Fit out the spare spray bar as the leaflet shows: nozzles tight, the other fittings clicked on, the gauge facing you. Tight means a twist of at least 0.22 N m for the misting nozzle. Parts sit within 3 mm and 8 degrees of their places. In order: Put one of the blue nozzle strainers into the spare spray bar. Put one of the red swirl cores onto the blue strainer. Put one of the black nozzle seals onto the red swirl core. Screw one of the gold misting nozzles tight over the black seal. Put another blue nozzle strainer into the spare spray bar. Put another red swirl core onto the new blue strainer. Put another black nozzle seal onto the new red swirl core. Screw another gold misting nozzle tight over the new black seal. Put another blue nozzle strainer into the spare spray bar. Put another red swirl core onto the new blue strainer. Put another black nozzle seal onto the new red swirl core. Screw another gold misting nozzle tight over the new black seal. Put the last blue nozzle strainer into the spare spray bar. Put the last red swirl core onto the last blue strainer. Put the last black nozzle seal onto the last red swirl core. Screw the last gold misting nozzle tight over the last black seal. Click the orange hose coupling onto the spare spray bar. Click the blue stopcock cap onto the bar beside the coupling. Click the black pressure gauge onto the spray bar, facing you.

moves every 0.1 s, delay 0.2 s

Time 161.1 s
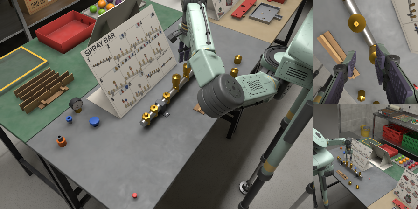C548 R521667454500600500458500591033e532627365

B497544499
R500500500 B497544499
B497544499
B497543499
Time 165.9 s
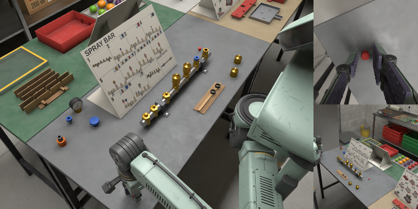C548 R476701337500600500446500584026e546649280

R500500500500500500484
hold
hold
hold
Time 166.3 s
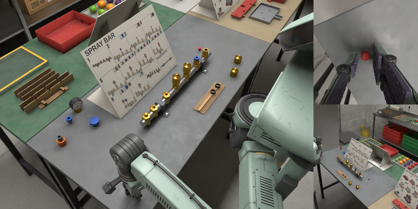C548 R476701337500600500446500584021e546649280

hold
hold
R500500500500500500496
hold
hold
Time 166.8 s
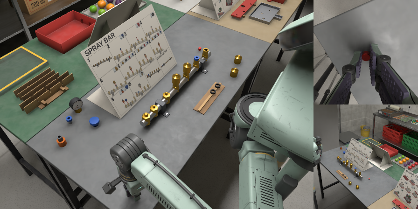C548 R476701337500600500446500584013e546649280

hold
hold
R501489502
R503479506e500487502
R506475519e494482504
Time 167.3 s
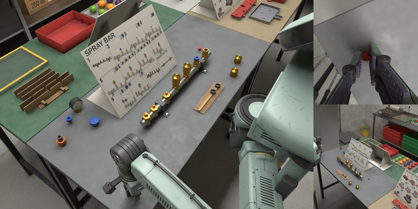C548 R476700337500600500446500584013e546648280

R510477534500499500500e486481507
R512479545500498500500e478479511
R513482548e475479513
R514483549501498500500e475478515
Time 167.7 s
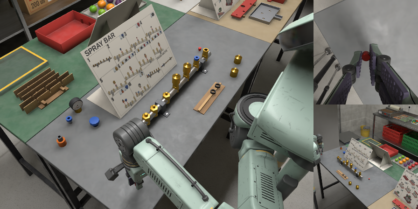C548 R479690347500600499445500583013e541640284

R516483549501497500500e474477518
R517483550501497499500e473475521
R516483552501497499500e464484524
R514483552501497500500e459490527
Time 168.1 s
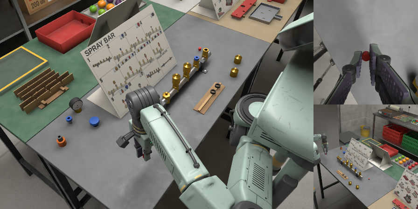C548 R486682368499600499442500581013e529629291

R513483552501497500500e456494532
R513484551501497500500e455495536
R515485553501497499500e453499542
R517487552500497500500e455500546
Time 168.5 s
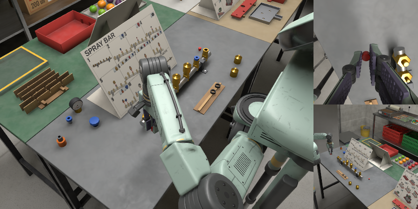C548 R492675390499600500439500579013e511625305

R519489550500497500500e462497548
R521490550501497500500e467496551
R522492551501497500500e471497554
R522494551501497500500e472502558
